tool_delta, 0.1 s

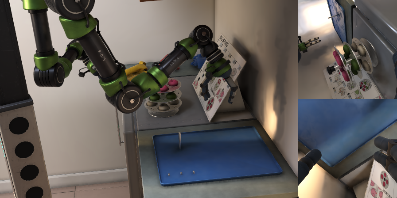R 214 652 1368, 0 100 0, -86 0 51, 74, tips 0 -46 146, 12 45 147, -12 45 147. L -240 718 1756, 57 35 -74, 9 87 48, 126, tips 0 75 145, 12 -74 147, -12 -74 147. Base. Camera 1704, -3 42 91, 100 7 0

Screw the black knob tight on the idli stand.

done
